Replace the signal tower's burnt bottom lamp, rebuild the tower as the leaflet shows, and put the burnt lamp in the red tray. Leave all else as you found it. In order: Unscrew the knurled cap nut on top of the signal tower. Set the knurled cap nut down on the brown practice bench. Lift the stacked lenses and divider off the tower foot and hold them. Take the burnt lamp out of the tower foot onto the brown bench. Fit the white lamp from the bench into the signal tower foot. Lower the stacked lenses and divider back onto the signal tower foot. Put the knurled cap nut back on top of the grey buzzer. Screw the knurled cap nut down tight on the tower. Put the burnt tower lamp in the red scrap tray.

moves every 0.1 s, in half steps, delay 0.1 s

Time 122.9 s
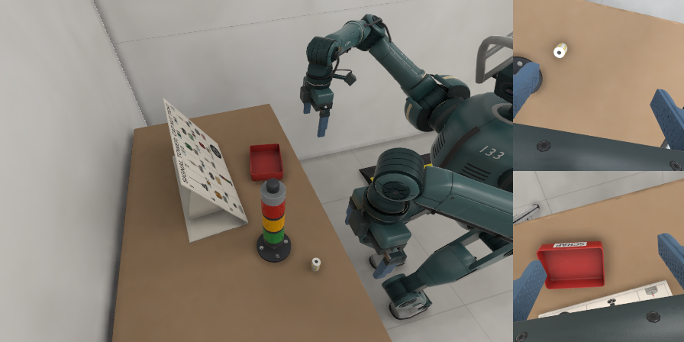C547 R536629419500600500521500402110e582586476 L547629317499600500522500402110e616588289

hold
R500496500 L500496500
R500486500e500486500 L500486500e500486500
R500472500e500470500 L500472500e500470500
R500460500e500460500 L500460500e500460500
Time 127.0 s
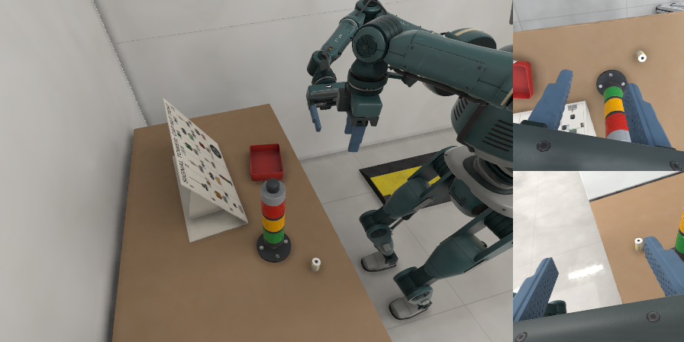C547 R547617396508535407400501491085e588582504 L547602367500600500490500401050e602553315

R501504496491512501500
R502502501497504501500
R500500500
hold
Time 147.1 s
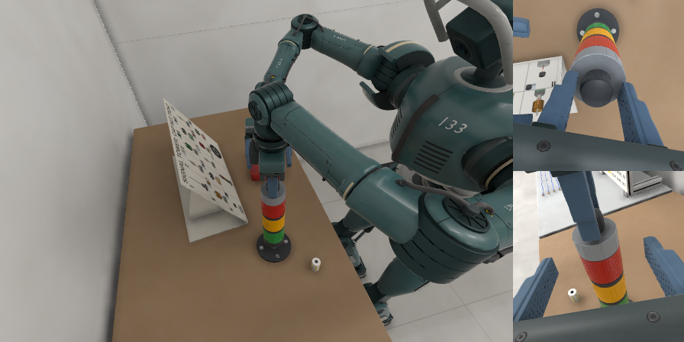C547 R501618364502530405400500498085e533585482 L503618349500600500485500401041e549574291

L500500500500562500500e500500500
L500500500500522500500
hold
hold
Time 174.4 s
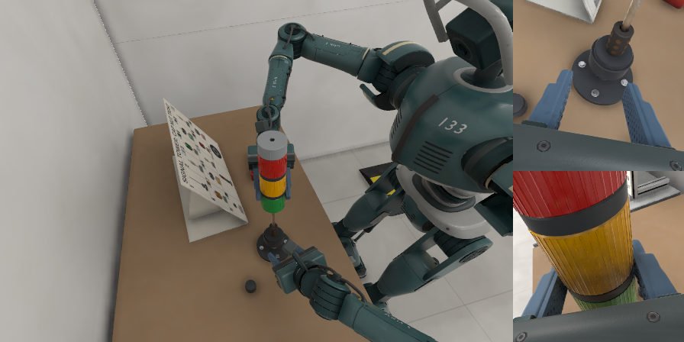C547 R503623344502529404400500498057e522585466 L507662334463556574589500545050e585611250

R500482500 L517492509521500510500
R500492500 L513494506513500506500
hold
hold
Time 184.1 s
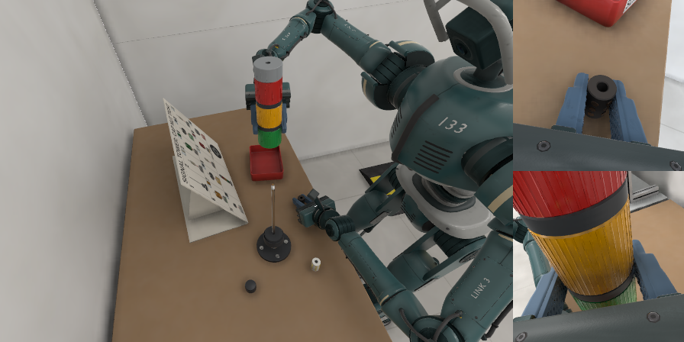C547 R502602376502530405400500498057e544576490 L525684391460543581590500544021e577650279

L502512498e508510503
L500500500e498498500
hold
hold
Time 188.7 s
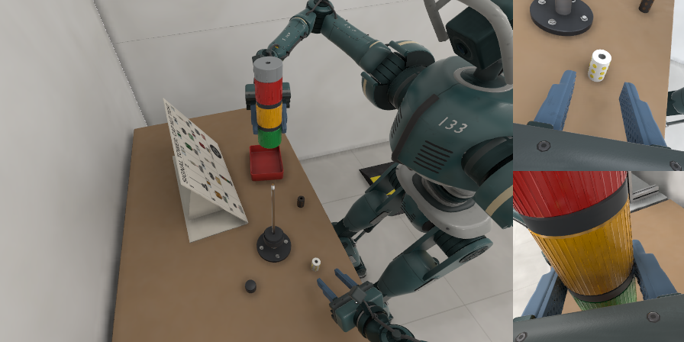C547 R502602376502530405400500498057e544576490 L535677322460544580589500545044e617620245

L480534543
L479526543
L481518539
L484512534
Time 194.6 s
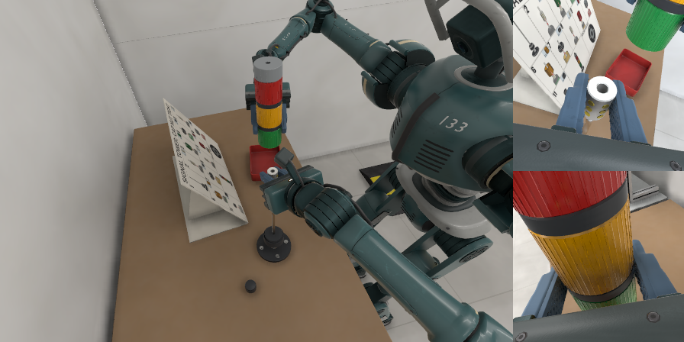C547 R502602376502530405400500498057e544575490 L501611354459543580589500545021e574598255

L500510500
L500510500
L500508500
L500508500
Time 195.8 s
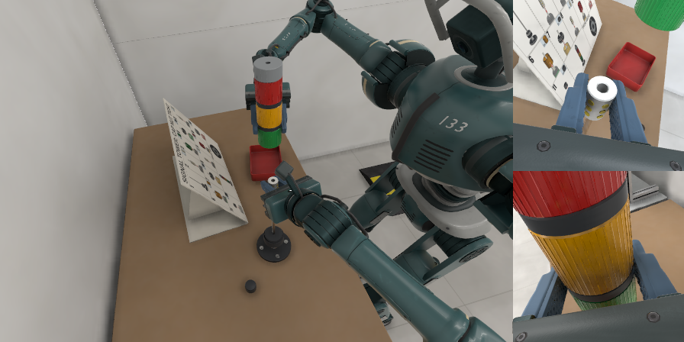C547 R502602376502530405400500498057e544575490 L501620354459543580589500545021e575601255

L500570500
L500572500
L502574500
L502572500
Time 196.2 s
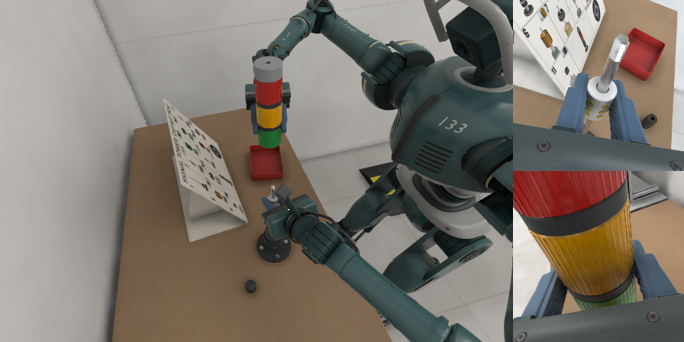C547 R502602376502530405400500498057e544576490 L501636354459543581589500545021e575608255

L500572500
L500572500
L502572500
L502568500
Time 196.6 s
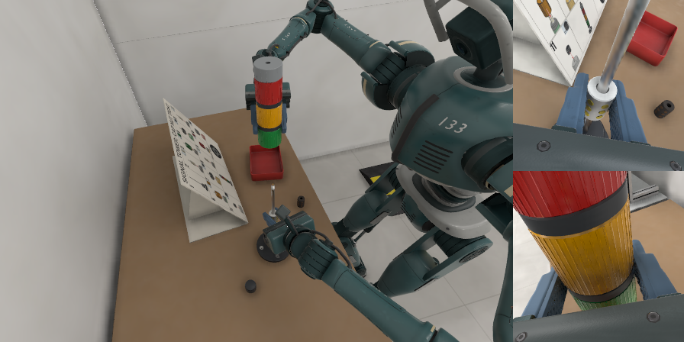C547 R502602376502530405400500498057e544576490 L500652354459543580589500545021e576617257

L502560500498502498500
L502546500
L502532500500500500500
L502522500
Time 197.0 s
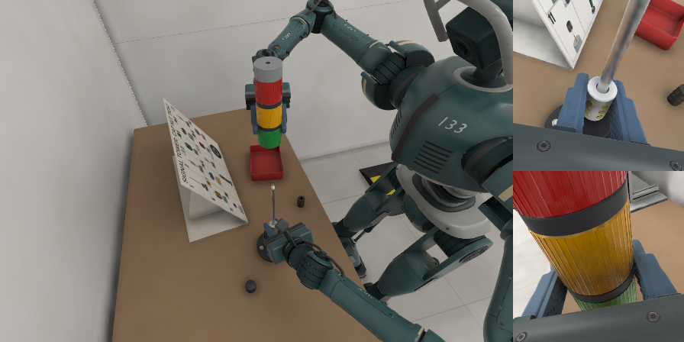C547 R502602376502530405400500498057e544576490 L500664354460544580589500545021e577625259

L502512500
hold
hold
L500500500500500500500
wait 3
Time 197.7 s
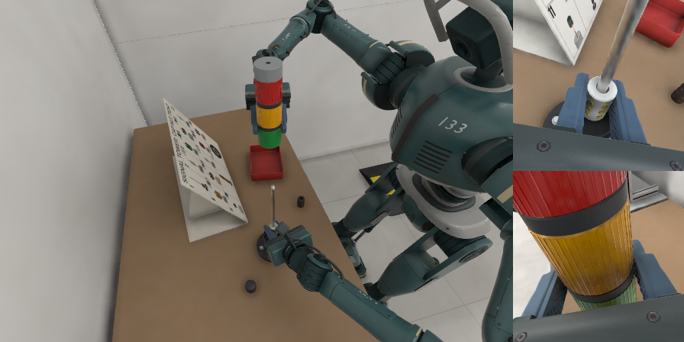C547 R502602376502530405400500498057e544576490 L500666354459543581589500545021e577627260

L500500500500500500527
hold
hold
hold
hold
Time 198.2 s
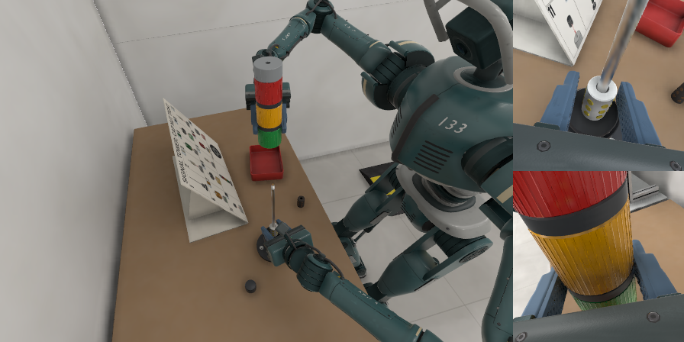C547 R502602376502530405400500498057e544576490 L500666354459543581589500545042e577627260

hold
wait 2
L503498494
L512498480
R501498494 L520496463498500498500
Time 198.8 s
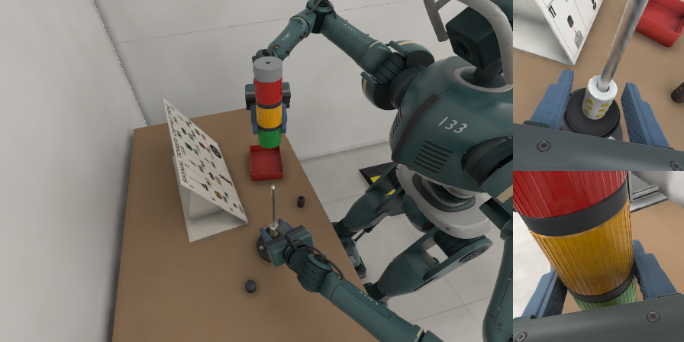C547 R502602377502530405400500498057e544576490 L501665353459543581589500545048e578627260

R501500482 L527492450
R502500466 L522492445494500497500
R502498452 L507500448483502491500
R502500441 L491506458474502487500
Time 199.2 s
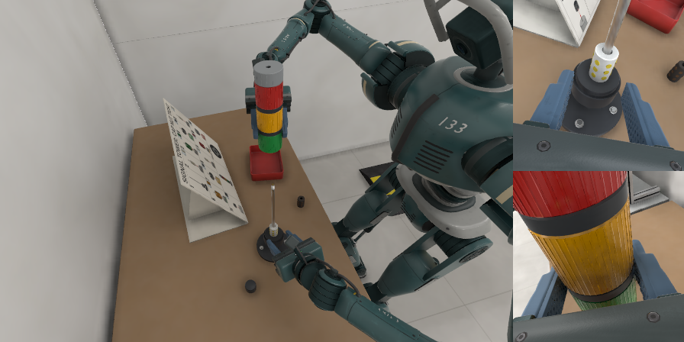C547 R502602371502530405400500498057e542575487 L505665342460547579589500545048e586625254

R501500437 L481514468470500485500
R501500435 L478514476468500482500
R501500435 L476514476466500484500
R503500436 L476514476466500484500
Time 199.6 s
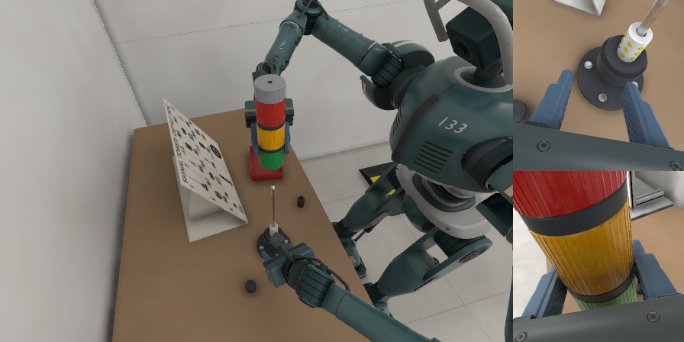C547 R503602357502530405400500497057e533572478 L501667336468568566590500544048e579616254

R502502438 L476512476468500484500
R500512449 L476512476468500484500e450468530
R501528472 L475512478468500484500e450466534
R499540492 L475510478467500482500
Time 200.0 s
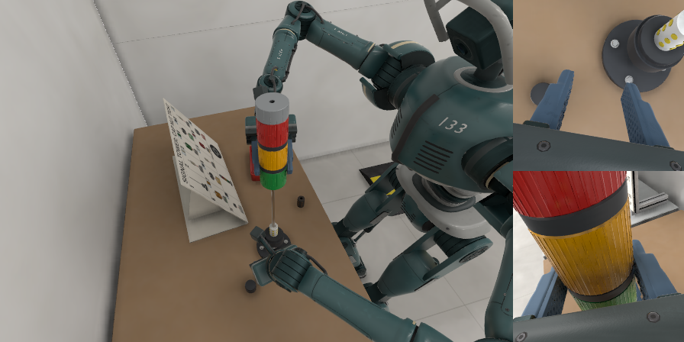C547 R503605344503530405400500497057e526571467 L496670330477585547590500545048e569609260

R500542500500500500500 L478510476467500482500
R500540500 L478510474468500484500
R500534500 L478508474468500484500
R500522502 L478508476468500484500
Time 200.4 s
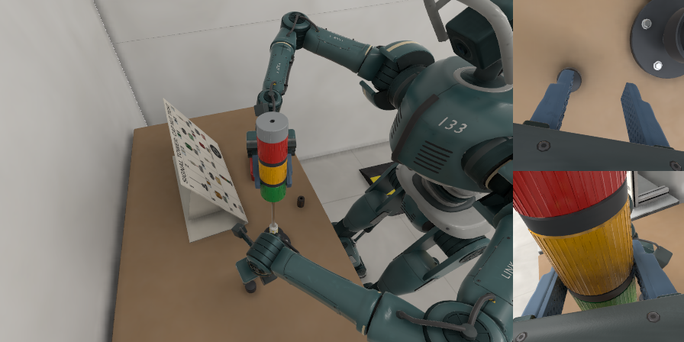C547 R503614344502530405400500498057e523578466 L490673325489596524589499545048e559604269

R500510502 L479506478470500487500
L483506481476500488500
L488504486481500491500
L491502490489500496500
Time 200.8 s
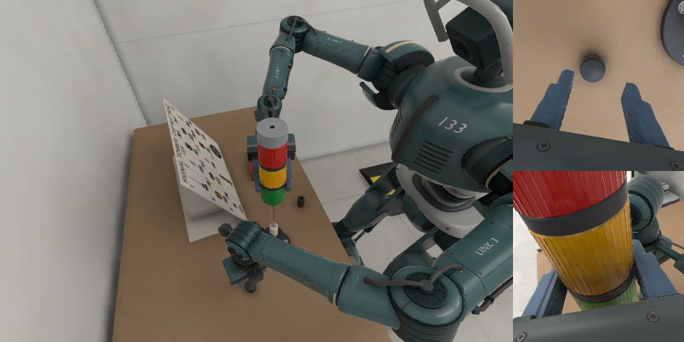C547 R503616344502530405400500498057e523581466 L486674320499600504589499545048e551602280

L497500495494500499500
hold
hold
hold
R500502500
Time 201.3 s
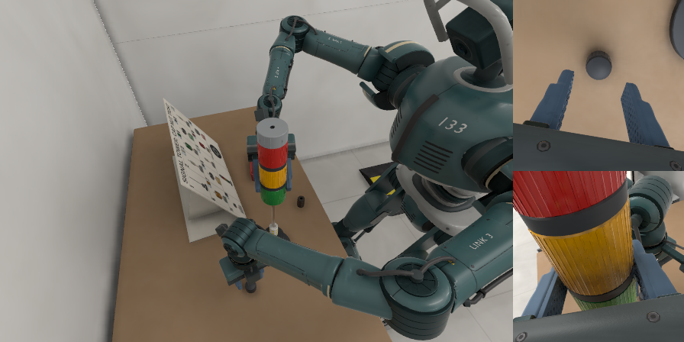C547 R503616344502530405400500498057e523581466 L485674319500600500589500545048e549601283

R500506500
R500510500
R500510502
R500508502
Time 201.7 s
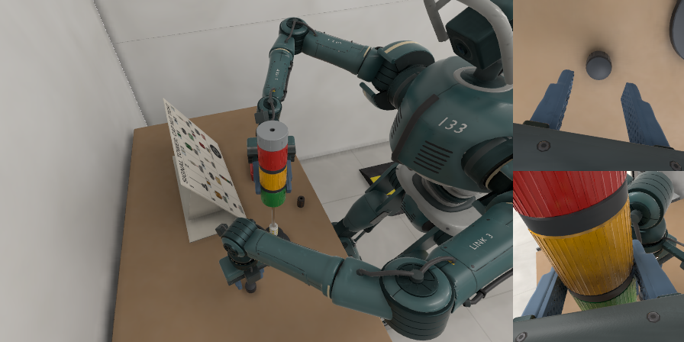C547 R503618344502530405400500497057e523582466 L485674319500600500589500545048e549601283

R500508500 L500500500
R500510500
R502510500
R500508500
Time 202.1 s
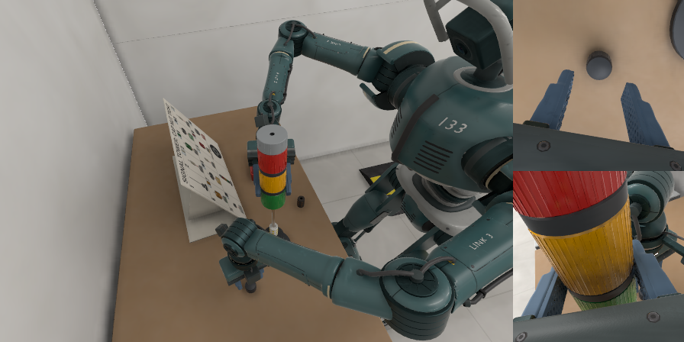C547 R503621344502530405400500498057e522584466 L485674319500600500589500545048e549601283

R500508500
R500508500
R502508500
R502508500
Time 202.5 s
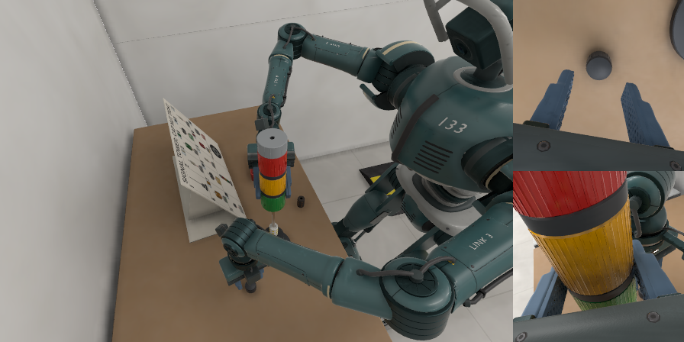C547 R503623344502530405400500498057e522585466 L485674319500600500589500545048e549601283

R502508500e500504502
R500506502
hold
hold
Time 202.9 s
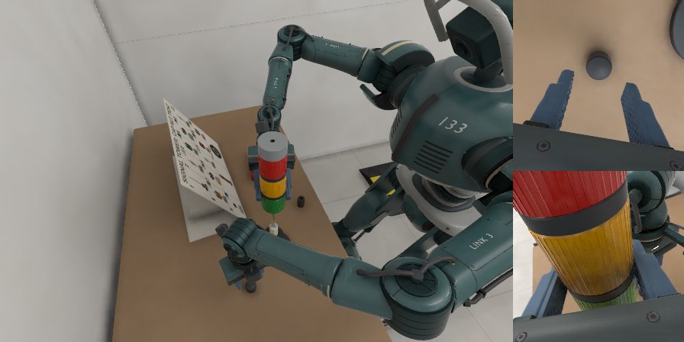C547 R503625344502530405400500498057e522587466 L485674319500600500589500545048e549601283

R500508500
R502520500
R502526500
R500526500
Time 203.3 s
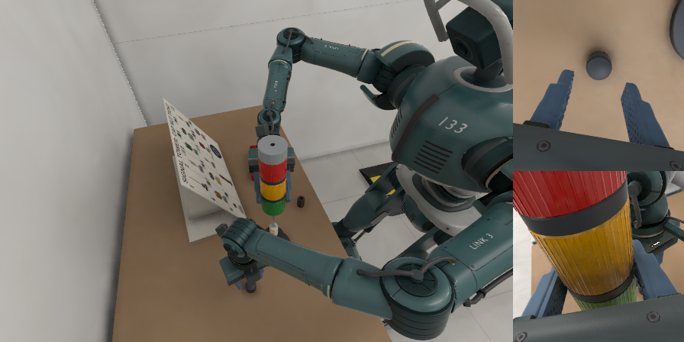C547 R503628344502530405400500498057e521589466 L485674319500600500589500545048e549601283

R500526500498500500500
R500522500
R500516502
R500508500
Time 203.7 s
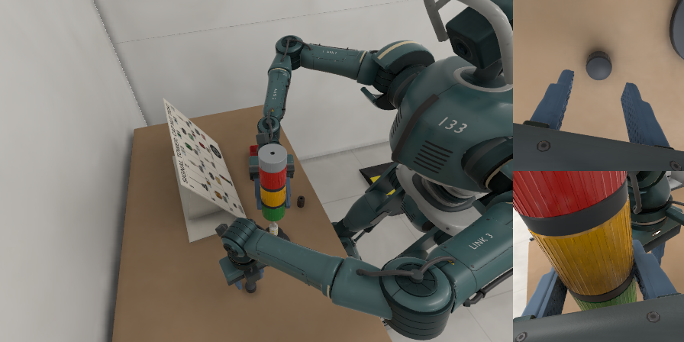C547 R503633344502529404400500498057e521594466 L485674319500600500589500545048e549601283

R500504500
hold
hold
hold
R502508500
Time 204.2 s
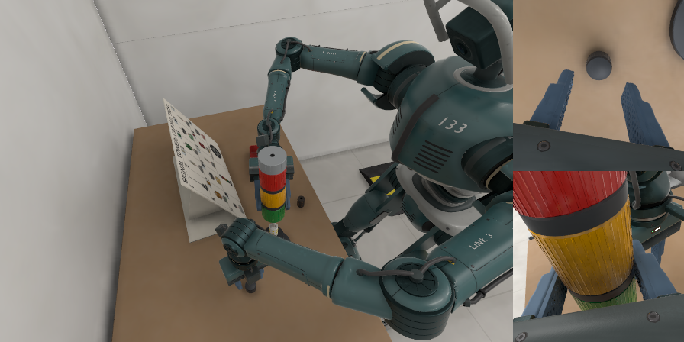C547 R503634344502529404400500498057e521596466 L485674319500600500589500545048e549601283

R502516500
R500520500
R500518500
R502514500
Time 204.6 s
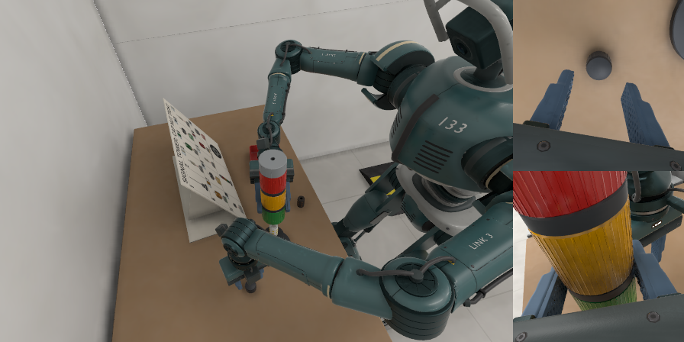C547 R503637344502529404400500498057e521598466 L485674319500600500589500545048e549601283

R502508500
R500504500
hold
hold
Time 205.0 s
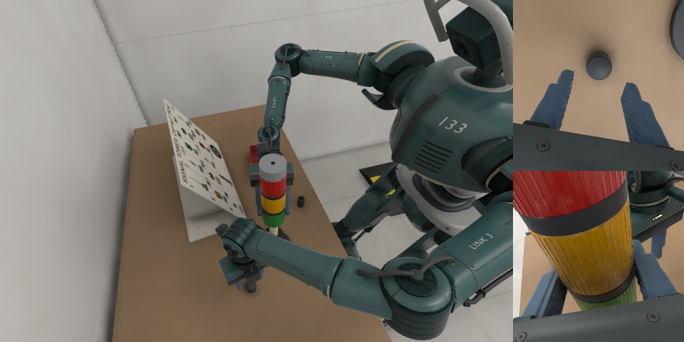C547 R503640344502529404400500498057e521600465 L485674319500600500589500545048e549601283

hold
R500508500
R500520500
R500526502
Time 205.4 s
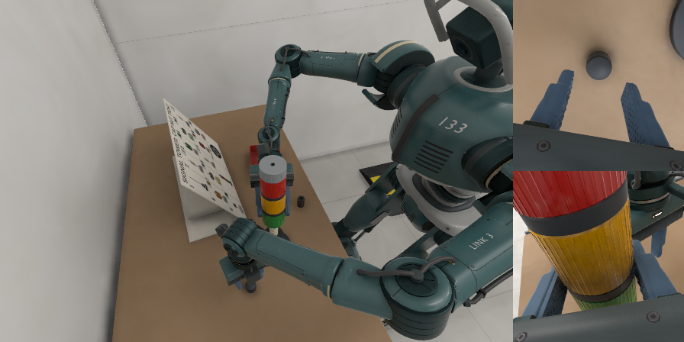C547 R503641344502529404400500498057e521601465 L485674319500600500589500545048e549601283

R502528502
R502526500e499510496
R500520500500500500500e499506496
R500514500e500510498
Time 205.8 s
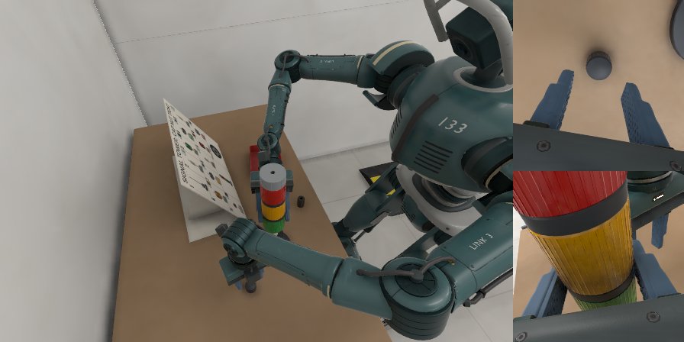C547 R503648344502529404400500498057e521605465 L485674319500600500589500545048e549601283

R502510500
R502506500
hold
hold
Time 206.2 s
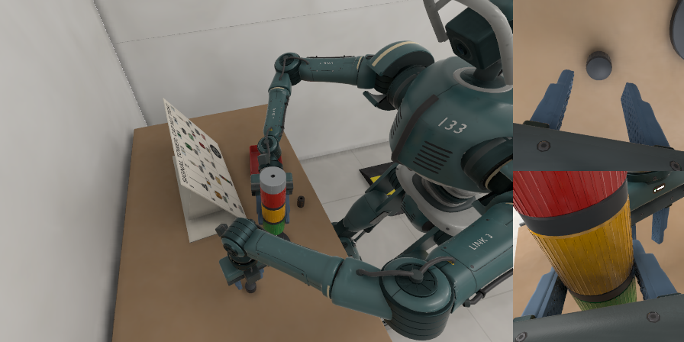C547 R503650344502529404400500498057e521607464 L485674319500600500589500545048e549602283

R500512500 L500512502
R500524500 L500524502
R500532500 L500530502
R500532500 L500532502
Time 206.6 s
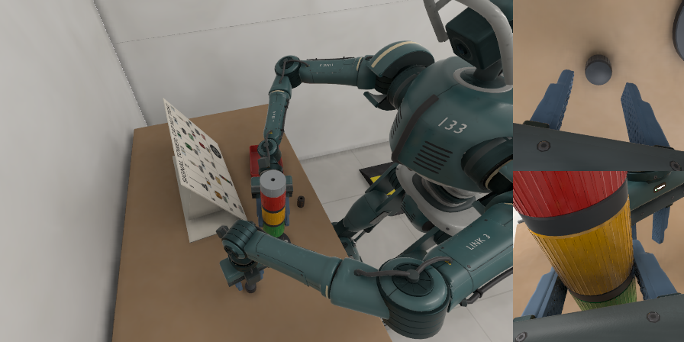C547 R503653344502529404400500498057e521610464 L485678319500600500589500545048e549603284

R502528500 L502530502
R500522500 L502526500
R500516500 L500522500
R500512500 L500520500
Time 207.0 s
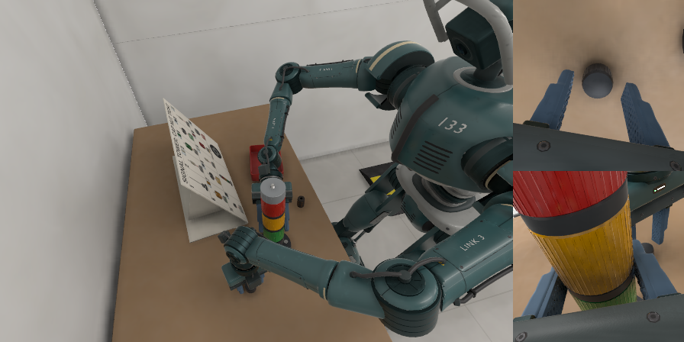C547 R503659344502529404400500498057e522615463 L485684320500600500589500545048e548606285

L500512500
R500500500
hold
hold
R500502500502500500528 L500500500500500500472
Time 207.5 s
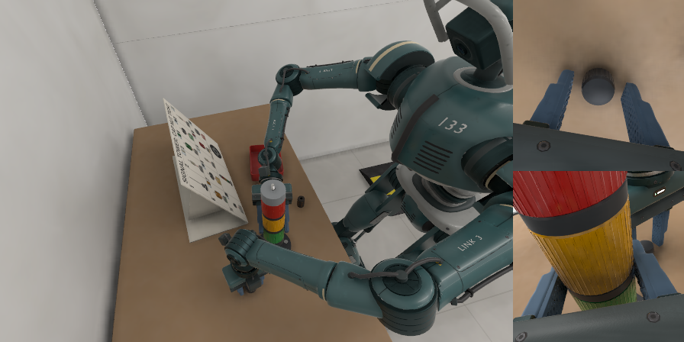C547 R503661344502529404400500498057e522616463 L485686320500600500589500545048e548608286

hold
hold
hold
hold
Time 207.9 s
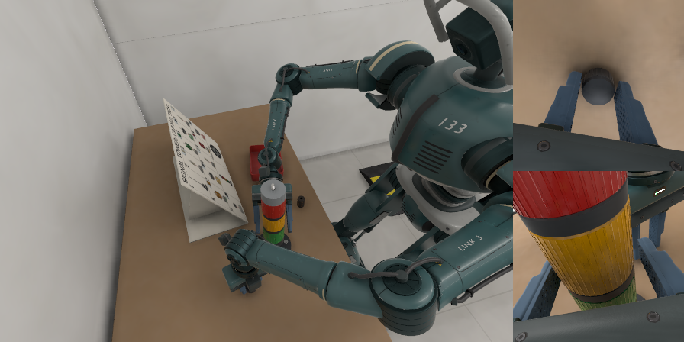C547 R503661344502530405400500498079e522616463 L485686320500600500589500545030e548608286

hold
hold
hold
R501500508
R500500522
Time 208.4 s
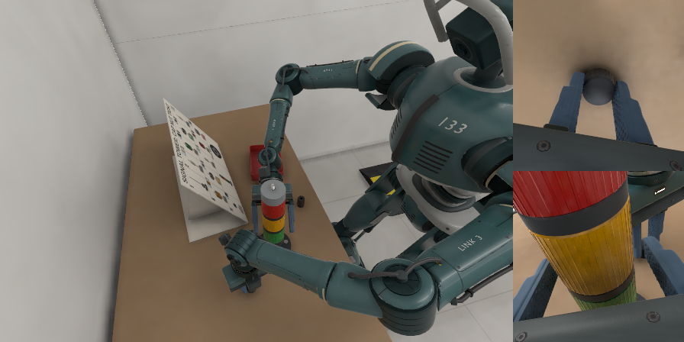C547 R503661344502530405400500498085e522616463 L485686320500600500589500545029e548608286

R500498536 L500490500
R498498546 L500472500
R499496553 L500448500
R499492557 L500430502
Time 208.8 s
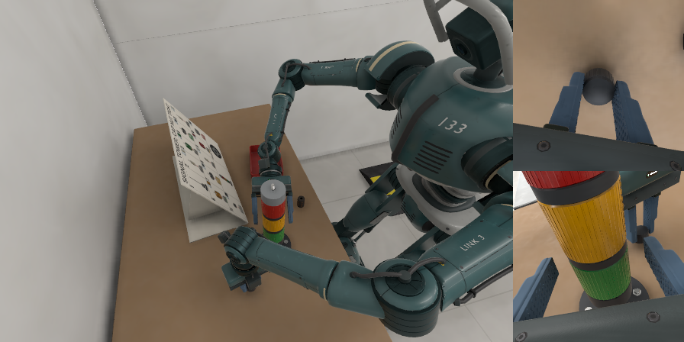C547 R503661353502530405400499498085e525615469 L485682320500600500589500545029e548607285

R498486562498500500500 L500418500
R498482569 L498408500
R500478571 L498402500
R498476569e533466544 L500396500
